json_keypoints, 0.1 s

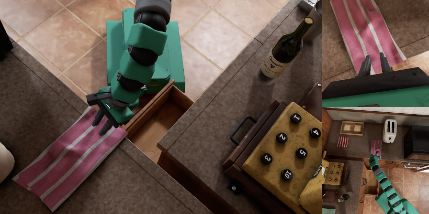R 801 -241 926, 29 -43 -86, -83 -55 -1, 26. Camera 1171 -200 1874, -41 14 -90, 8 99 12
{"arm": {"points": [766.5, -189.8, 1028.6, 820.2, -228.4, 925.9, 782.0, -253.6, 925.6]}}

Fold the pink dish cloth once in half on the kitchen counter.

{"arm": {"points": [765.0, -196.6, 1029.4, 820.3, -234.3, 927.2, 782.8, -260.5, 926.8]}}
